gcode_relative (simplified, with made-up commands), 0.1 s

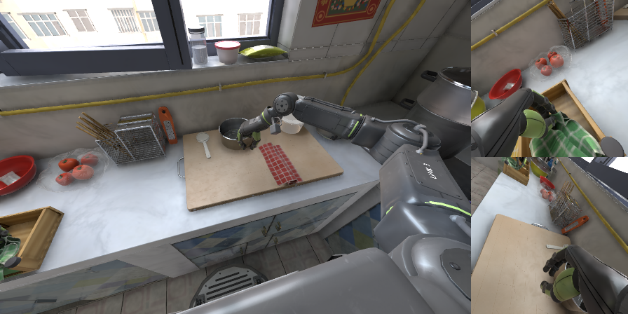R 530 -189 158, 0 0 -100, 50 87 0, 16, tips 15 31 124, 24 63 125, 6 62 125, -10 40 67, -21 39 60. L 410 642 80, 2 -16 -99, -100 -1 -2, 0, tips 19 -46 122, 26 -57 126, 6 -50 123, -10 -43 56, -22 -41 51. Base. Head -15 48. Camera 98 -19 606, 65 -17 -74, -26 -97 0

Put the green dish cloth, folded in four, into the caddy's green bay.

T1 G91 G1 X0.0 Y0.0 Z0.0 A0.0 B0.0 C0.0 S16.2
T2 G91 G1 X2.3 Y-1.2 Z0.3 A0.4 B-0.1 C-0.5 S0.0
